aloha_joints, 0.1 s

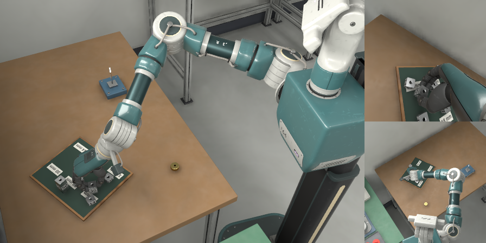R joints 104 32 -124 91 -120 49 -100, 653 -105 41, 1 0 -100, 100 -5 1, 19, tips 15 29 124, 24 63 125, 7 63 125, -10 40 61, -21 39 55. Torso joints 675. Base. Camera 565 553 975, -19 -66 -73, -97 26 1
[1.809, 0.556, -2.163, 1.586, -2.090, 0.847, -1.750, 0.20, 0.015, 0.029, 0.124, 0.024, 0.063, 0.125, 0.007, 0.063, 0.125, -0.010, 0.040, 0.061, -0.021, 0.039, 0.055, 0.675, 0.000, 0.000, 0.000]

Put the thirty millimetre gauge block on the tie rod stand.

[1.868, 0.596, -2.180, 1.654, -2.071, 0.867, -1.742, 0.05, 0.016, 0.044, 0.119, 0.023, 0.056, 0.123, 0.006, 0.056, 0.123, -0.010, 0.040, 0.059, -0.021, 0.039, 0.054, 0.675, 0.000, 0.000, 0.000]
